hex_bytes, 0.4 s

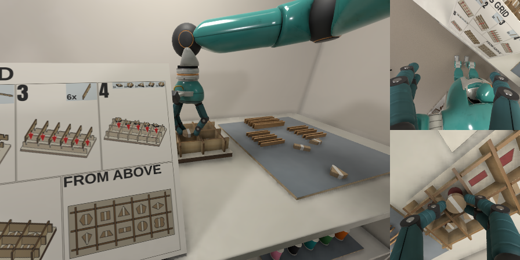R -18 182 389, 0 100 0, -93 0 37, 32, tips 0 -24 146, 12 24 147, -12 24 147. L -273 -193 -41, 0 100 0, 70 0 72, 126, tips 0 75 145, 12 -74 147, -12 -74 147. Base. Head -46 25. Camera 262, 0 42 91, 100 0 0

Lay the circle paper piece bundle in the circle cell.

7FD7F882F7FF7FF7EEDDF8007E281080080E80980080C807800800800800800800000800800800800800800800800800800800800800800
